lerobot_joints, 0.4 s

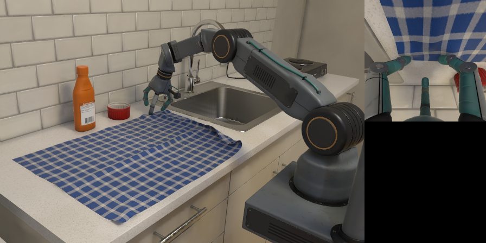R joints 13 63 48 -10 59 -92, 799 -152 932, 34 0 -94, 47 87 17, 63, tips 0 -42 146, 34 19 146, -32 19 147. Torso joints 536. Camera -139 882 1412, 56 -74 -36, -78 -62 5
{"j1.pos": 13.1, "j2.pos": 63.0, "j3.pos": 47.8, "j4.pos": -10.1, "j5.pos": 58.7, "j6.pos": -91.8, "grip.pos": 44, "thumb_x.pos": 0.0, "thumb_y.pos": -41.8, "thumb_z.pos": 146.3, "index_x.pos": 34.4, "index_y.pos": 19.0, "index_z.pos": 146.2, "middle_x.pos": -32.1, "middle_y.pos": 18.6, "middle_z.pos": 147.1, "t1.pos": 535.9}

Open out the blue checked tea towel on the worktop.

{"j1.pos": 13.5, "j2.pos": 63.9, "j3.pos": 45.9, "j4.pos": -10.2, "j5.pos": 59.7, "j6.pos": -92.7, "grip.pos": 52, "thumb_x.pos": 0.0, "thumb_y.pos": -49.2, "thumb_z.pos": 147.0, "index_x.pos": 40.1, "index_y.pos": 23.7, "index_z.pos": 145.9, "middle_x.pos": -32.2, "middle_y.pos": 17.9, "middle_z.pos": 145.9, "t1.pos": 535.7}
